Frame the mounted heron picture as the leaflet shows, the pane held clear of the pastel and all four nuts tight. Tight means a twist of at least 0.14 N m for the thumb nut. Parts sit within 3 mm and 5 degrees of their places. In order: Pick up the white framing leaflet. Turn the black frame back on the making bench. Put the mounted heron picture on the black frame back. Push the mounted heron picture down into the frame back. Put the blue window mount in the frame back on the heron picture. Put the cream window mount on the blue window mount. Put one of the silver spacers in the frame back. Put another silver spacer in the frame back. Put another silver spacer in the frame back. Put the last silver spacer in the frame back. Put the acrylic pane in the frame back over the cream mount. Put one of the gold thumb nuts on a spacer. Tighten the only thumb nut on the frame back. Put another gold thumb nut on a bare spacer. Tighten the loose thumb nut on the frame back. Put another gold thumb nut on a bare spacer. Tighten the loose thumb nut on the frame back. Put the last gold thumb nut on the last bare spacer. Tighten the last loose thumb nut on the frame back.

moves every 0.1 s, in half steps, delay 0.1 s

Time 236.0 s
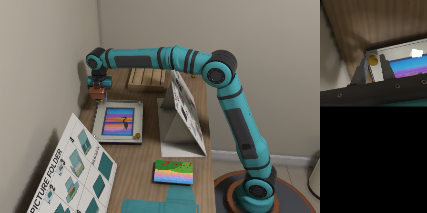C537 R441737568500600500599500510029

R502496500500374500500
R502496501500388500495
R502496501500454500500
R503498500500530500489
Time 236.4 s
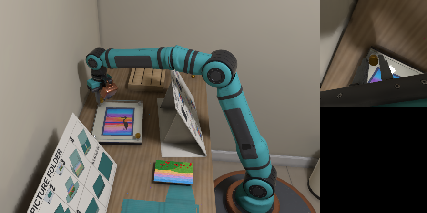C537 R441737568500600500572500570024

R503498500500590500500
R504498498500616500500
R503498499500624500500
R503498499500624500500
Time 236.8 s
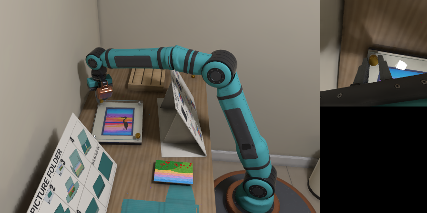C537 R440737568500600500595500533021

R504498499500624500500
R504498500500612500508
R504498500500546500500
R504496499500472500515
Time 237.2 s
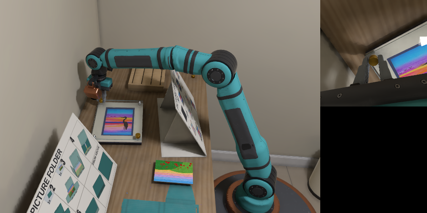C537 R440737568500600500594500467021

R504496500500412500508
R502496499500386500500
R502496500500376500500
R502496500500374500500
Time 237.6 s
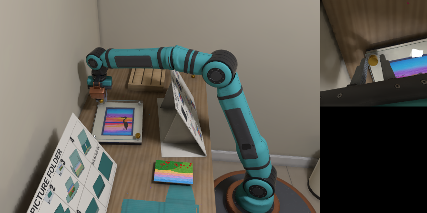C537 R441737568500600500599500510030

R502496500500374500500
R502496501500388500495
R503498499500454500500
R501498498500530500489
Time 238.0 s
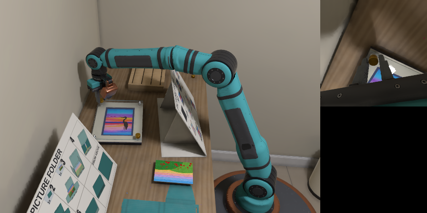C537 R441737568500600500572500570025

R501498499500588500500
R503496500500614500500
R503498499500624500500
R503496499500626500492
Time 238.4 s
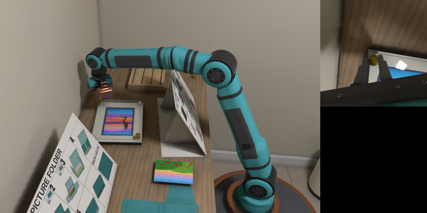C537 R440737568500600500594500533021

R502496500500626500500
R502496500500618500500
R502496500500586500500
hold
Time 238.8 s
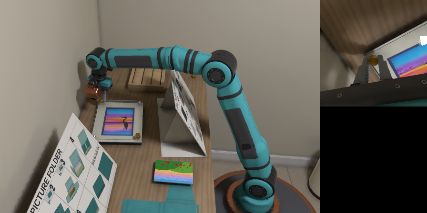C537 R440737568500600500594500465021

hold
hold
R503496501500502500500
hold
hold
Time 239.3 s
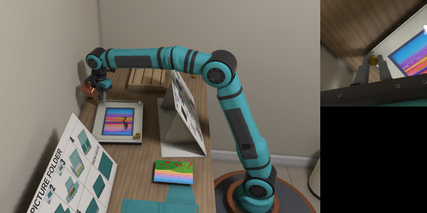C537 R440737568500600500588500453021

R503496501500462500515
R503496501500422500508
R504496500500390500500
R504496499500378500500
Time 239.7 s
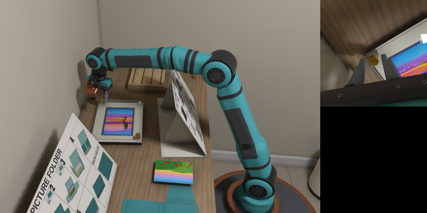C537 R440737568500600500597500476029

R502496498500376500500
R502496498500376500500
R502498498500376500500
R503498499500388500495
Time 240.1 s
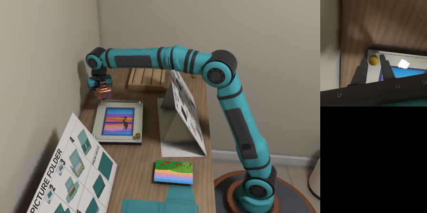C537 R440737568500600500590500544029

R503498499500452500500
R502498501500528500489
R501498501500588500500
R501498501500616500500
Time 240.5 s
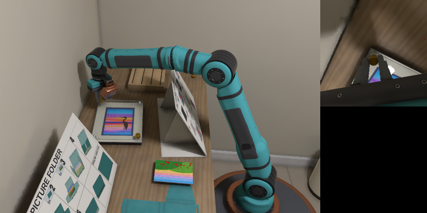C537 R441737568500600499578500562021

R502498501500624500500
R502498501500622500500
R504498501500600500500
R504498500500574500500
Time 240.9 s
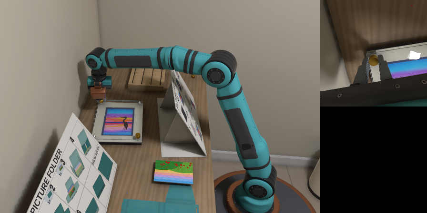C537 R440737568500600500600500500021

R504498500500556500500
R502496500500484500500
hold
hold
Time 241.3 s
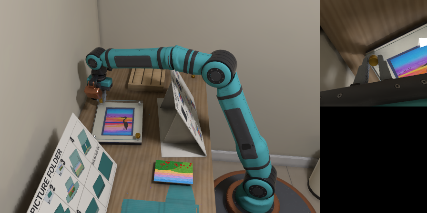C537 R440737568500600500598500481021

hold
hold
R502496500500496500515
R502496500500492500508
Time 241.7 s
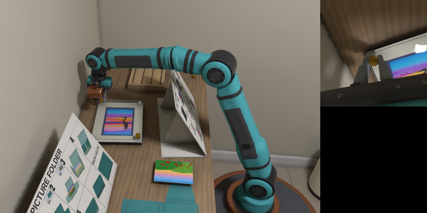C537 R440737568500600500600500490021

R502496500500474500500
R502496500500454500500
R502496500500436502500
R502498500500432502484
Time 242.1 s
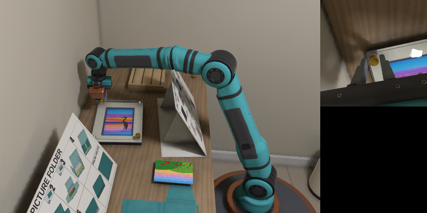C537 R440737568500600500600500506029

R502498500500450500500
R502498498500478500500
R502498499500516500500
R503498499500544500500
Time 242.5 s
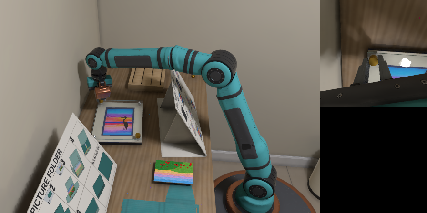C537 R440737568500600499595500531021

R502498499500558500500
R502498498500558500500
R504496501500546500500
R504496500500530500500
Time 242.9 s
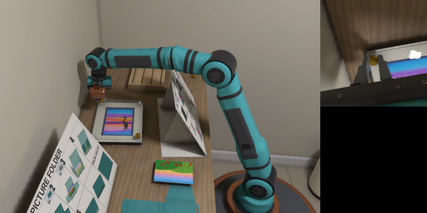C537 R440737568500600500600500502021

R504496500500516500500
hold
hold
hold
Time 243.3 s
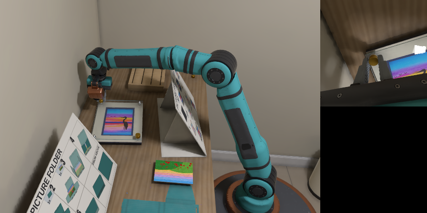C537 R440737568500600500600500493021

R504496500500514500500
R502496500500524500500
R504496500500530500500
R504496499500528500500
R504496499500522500500
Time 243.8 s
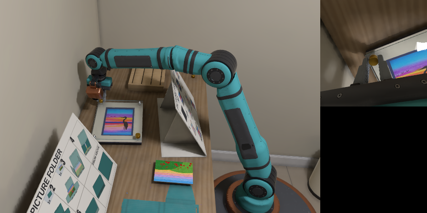C537 R440737568500600500599500483021

R504498501500514500500
hold
hold
hold
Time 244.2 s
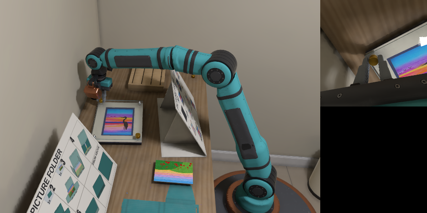C537 R440737568500600500597500474021

R502496499500500500500
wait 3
R502496501500500500515
R502496501500500500512
R504496501
hold
hold
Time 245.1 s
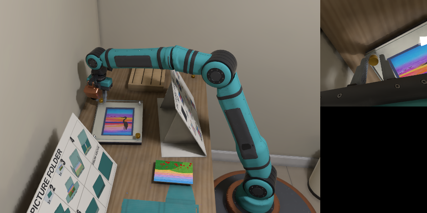C537 R440737568500600499596500473033

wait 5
R503470503
R508444508500502500504
R532426526500506500500
R563426547498512499500
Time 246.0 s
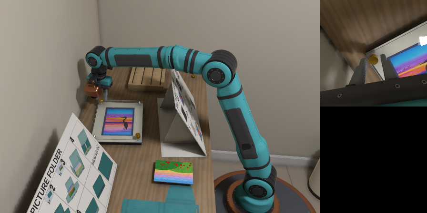C537 R441733569500600499596500473037

R593446569497518497500
R612462581495520497500
R621482586497522497500
R628490587497522497500
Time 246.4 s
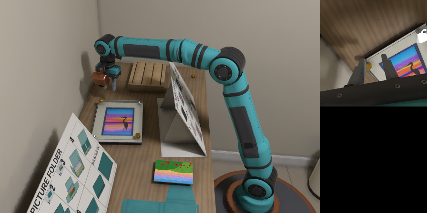C537 R453724578501600498594499466037

R627500587496522495500
R629504590496522495500
R625510591496522495500
R624512593498524496505
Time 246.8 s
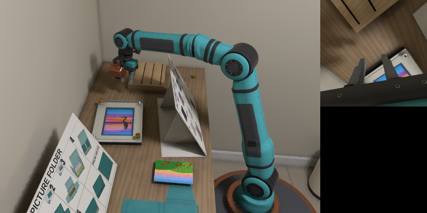C537 R473724592502600495589496454037

R627510592498524497500
R631508590498524497500
R633504588500522496497
R633500586500522497500
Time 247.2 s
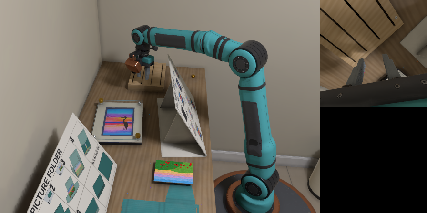C537 R493726608503600493582493443042

R632498584503522498500
R635494580504524499500
R638490577504524499500
R641490575506524500500
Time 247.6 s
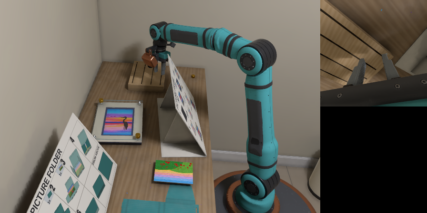C537 R514726621503600493574493433039

R640492573507522502504
R640494571507522501500
R640502569507522501500
R636512568510522501497
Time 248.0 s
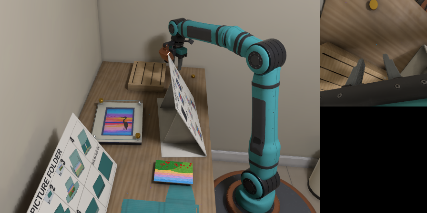C537 R537725633501600495565496424043

R619530559509520502500
R597544547507516500500
R562554531
R532556517503506499500
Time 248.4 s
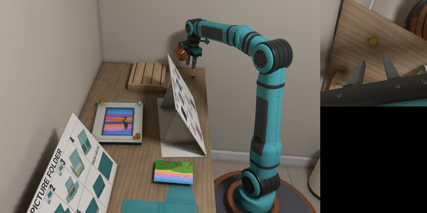C537 R557729644499600499555499417040

R512540503
R504522498
hold
R499500497
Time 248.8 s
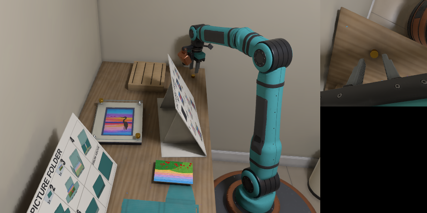C537 R561737646499600500553500415040

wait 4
R499498497
R498498496
hold
hold
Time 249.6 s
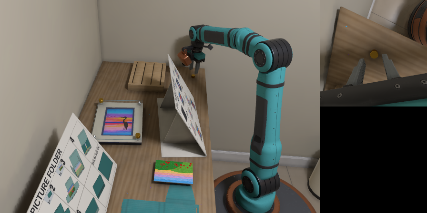C537 R561737646499600500553500415040

hold
R499516494
R500536493
R500548493
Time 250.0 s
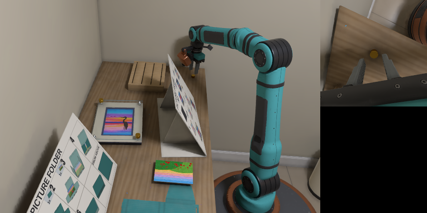C537 R561738645499600500553500415040

R499546494
R499530497
hold
hold
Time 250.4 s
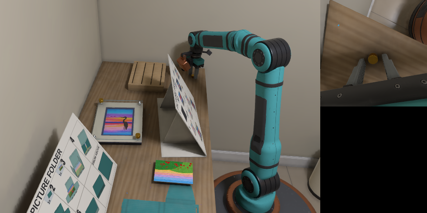C537 R561746645499600500553500415040

R499498497501500498460
hold
hold
hold
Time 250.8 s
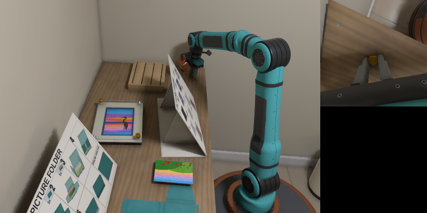C537 R561746645500600500553500415021

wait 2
R499470497
R493444493499498502500
R464420478499490502500
R434416458499480502500
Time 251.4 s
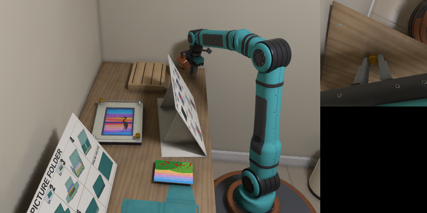C537 R560741644500600500554500416021

R401428439497472501500
R383446424496466499500
R371464418494462501500
R369476414493460502500
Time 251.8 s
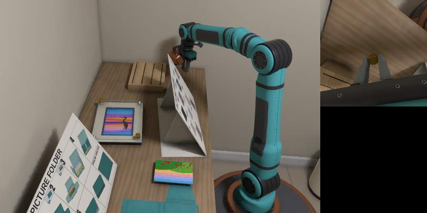C537 R544730635500600499566499425021

R369480411493458502500
R372480407493456501500
R376478401494456502500
R379478396494454502500
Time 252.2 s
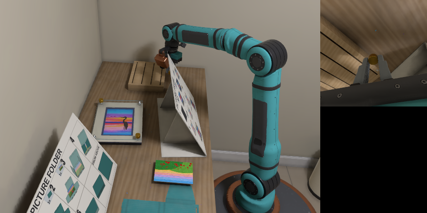C537 R523727621501600495582497443021

R386476388497452502500
R392476382499450503500
R404474373500450504500
R415472366502450506500
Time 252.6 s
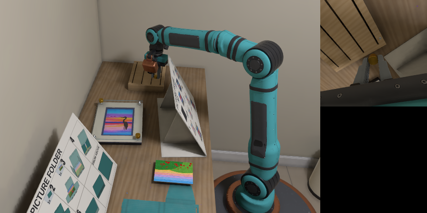C537 R505724603501600495594497467021

R424474360504450505500
R433480358505450505500
R441498366507454503500
R450514380506458503500
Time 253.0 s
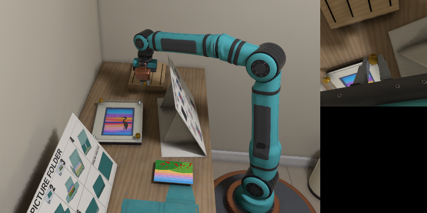C537 R492720581500600498600499494021

R465534415504470502500
R481546449
R493540479
R501524494
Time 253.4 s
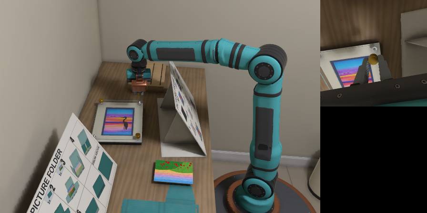C537 R486725567500600500600500510021

hold
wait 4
R504498500
R506498503
hold
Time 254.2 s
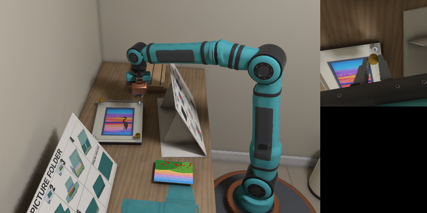C537 R486728567500600500599500510021

hold
hold
hold
R506510503
R508524505
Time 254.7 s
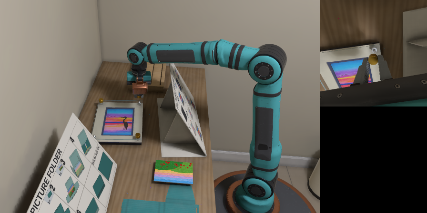C537 R486728567500600500599500510021

R509532507
R508530505
R506522503
R504514500
